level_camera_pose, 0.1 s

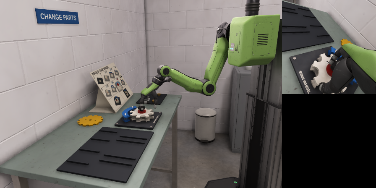R 25 429 1167, 1 100 -4, -96 0 -27, 38, tips 15 13 125, 16 88 125, 7 44 74, -10 40 66. Base. Camera 512, -1 29 96, 100 5 0
R506607542501600496404500473038t500500500i500500500m500500500r500500500 B500500500

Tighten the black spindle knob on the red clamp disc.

R505607542501600495403500474040i497503500r500501500
